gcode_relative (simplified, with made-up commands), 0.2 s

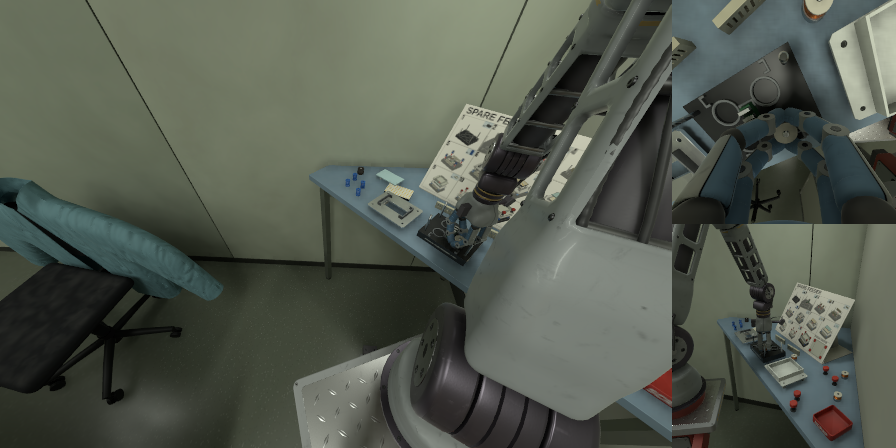R 579 -278 50, 0 0 -100, -100 5 0, 0, tips 18 -5 147, 18 7 147, -18 6 147, -18 -5 147. Base. Camera 307 166 527, 66 -21 -73, -30 -95 0

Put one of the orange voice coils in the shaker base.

G91 G1 X-0.2 Y0.4 Z-0.7
M100 (thumb) 0.1 -1.4 0.2
M100 (ring) 0.0 -1.1 0.0
